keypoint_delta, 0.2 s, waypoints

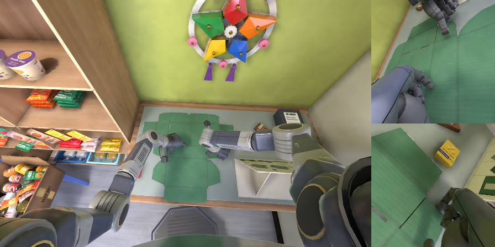R 160 834 343, -21 98 -3, 97 21 12, 34, tips 16 16 107, 15 86 108, 6 44 74, -10 40 66, -21 39 60. L -49 822 362, 1 100 1, -89 1 -45, 49, tips 15 -1 124, 15 -88 126, 6 -43 74, -10 -40 66, -22 -39 59. Base. Head -6 57. Camera 1688, 0 84 54, 100 0 0

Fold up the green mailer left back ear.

R505495505492493493460494489t500500500i502487500m501500500r500500500l501500500 L500515499500498498492501495t499495501i498492499m500500500r500500500l500500500 B500500500
